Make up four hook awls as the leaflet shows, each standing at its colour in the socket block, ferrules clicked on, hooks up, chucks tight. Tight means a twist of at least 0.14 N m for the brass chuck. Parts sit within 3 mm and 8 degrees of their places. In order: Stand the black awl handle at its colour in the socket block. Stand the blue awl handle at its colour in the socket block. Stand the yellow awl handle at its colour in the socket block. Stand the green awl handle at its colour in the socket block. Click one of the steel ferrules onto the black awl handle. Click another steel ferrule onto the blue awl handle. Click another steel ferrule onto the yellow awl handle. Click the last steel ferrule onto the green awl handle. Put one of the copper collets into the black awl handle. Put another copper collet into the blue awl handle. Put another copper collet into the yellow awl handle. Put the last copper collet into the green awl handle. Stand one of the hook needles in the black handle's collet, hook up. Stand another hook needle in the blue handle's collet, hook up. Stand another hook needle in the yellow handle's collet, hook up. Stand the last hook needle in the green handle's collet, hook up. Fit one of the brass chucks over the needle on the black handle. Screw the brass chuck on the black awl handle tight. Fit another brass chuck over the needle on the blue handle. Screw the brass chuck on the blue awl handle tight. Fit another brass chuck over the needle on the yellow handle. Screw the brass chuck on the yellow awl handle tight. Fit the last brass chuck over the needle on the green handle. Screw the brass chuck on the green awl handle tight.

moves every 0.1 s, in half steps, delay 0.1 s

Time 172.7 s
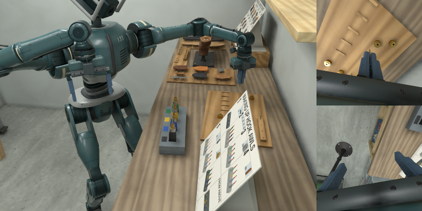C529 R443618477508599488594496535110e368588481 L598660591499600500598501520003e551606649

L463494477500494500500
L434488456500490500500
L410482438500486500500
L393482425500486500500
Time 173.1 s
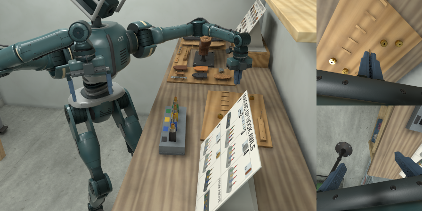C529 R443618477508599488594496535110e368588481 L591659586500600500597500524003e551606650

L389484417499484502500
L388484415499484502500e515476456
L389480415499484502500e516468444
L387480417499484502500e515464434
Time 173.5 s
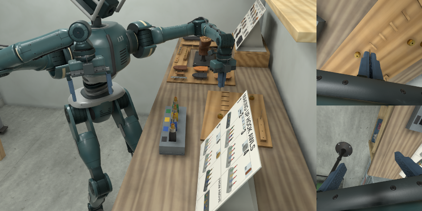C529 R443618477508599488594496535110e368588481 L568655571500600500594500534003e553603644

L387484417499482502500e514464419
L389486417499482502500e510464411
L389484417499484502500e504464401
L388484419499484502500e497464397
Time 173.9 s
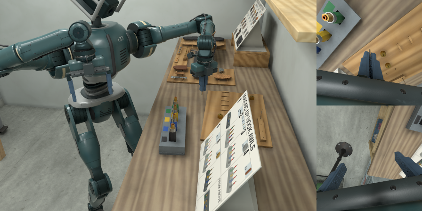C529 R443618477508599488594496535110e368588481 L544651554500600500589500546003e555595628

L390484420500484500500e489464390
L407492433500486500500e484472406
L427504449498490501500e484484427
L458514471498492501500
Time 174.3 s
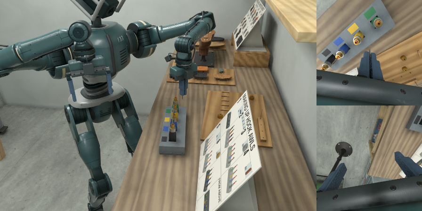C529 R443618477508599488594496535110e368588481 L522649539500600501583500555003e553588606

L483516487
L497512497
hold
hold
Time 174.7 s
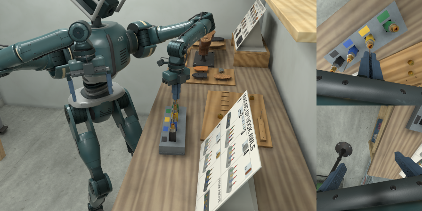C529 R443618477508599488594496535110e368588481 L516651535499600500581501558003e552588601

hold
L499502502
L497504503
L497504503
L498504501
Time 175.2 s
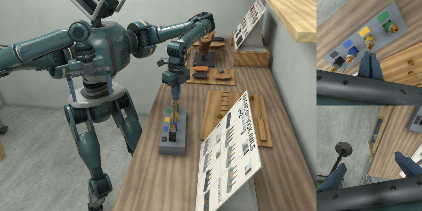C529 R443618477508599488594496535110e368588481 L516652535499600500581501558003e552588601

L499510502
L499514502
hold
L500504500
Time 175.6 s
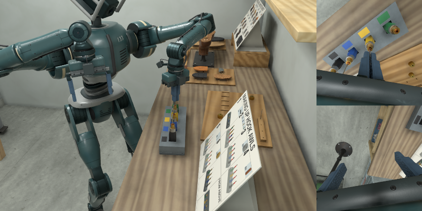C529 R443618477508599488594496535110e368588481 L516654536499600500581501558003e552589601

hold
hold
hold
L500504500
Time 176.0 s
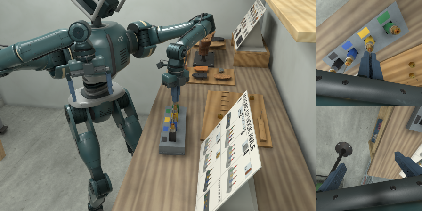C529 R443618477508599488594496535110e368588481 L516654536499600500581501558003e552589601

L502508501
L502510501
L500510500
L498510499
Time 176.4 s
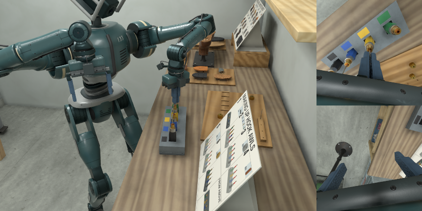C529 R443618477508599488594496535110e368588481 L516656536499600500581501558003e552590601

L498510499
L500508500
L500504500
hold
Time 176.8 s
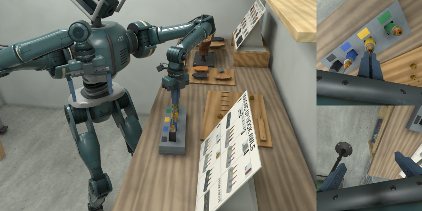C529 R443618477508599488594496535110e368588481 L516658536499600500581501558003e552591600

hold
L500500500500500500519
hold
hold
hold
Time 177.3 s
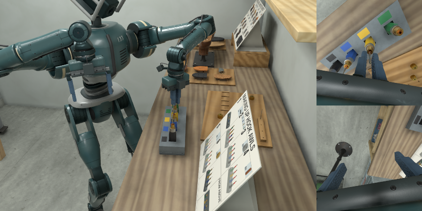C529 R443618477508599488594496535110e368588481 L516658536499600500581501558017e552591600

hold
hold
L498490501
L498478501
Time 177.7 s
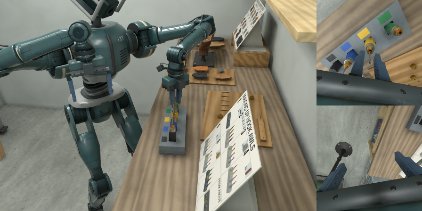C529 R443618477508599488594496535110e368588481 L516658536499600500581501558022e552591600

L500460500
L504448499
L506440502500502500500
L512444503500504500503e494474513
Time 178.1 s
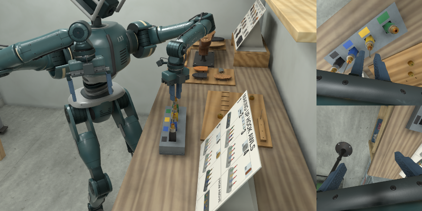C529 R443618477508599488594496535110e368588481 L516650536499600500581501558022e552588601

L534460506501518498500
L560482507503534497500
L591506510503550497495
L613520512503562497500
